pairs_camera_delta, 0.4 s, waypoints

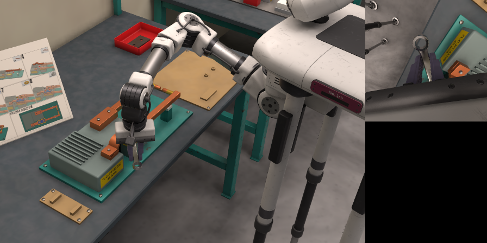R -141 104 1533, -4 77 63, -99 8 -15, 17. Base. Camera 2044, 5 -77 -63

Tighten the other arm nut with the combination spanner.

position x=-34 y=+0 z=-5 rotation rx=-0.8 ry=+8.7 rz=+8.5 grip=-6 | base forward=+0 left=+0 turn_left=+0.0
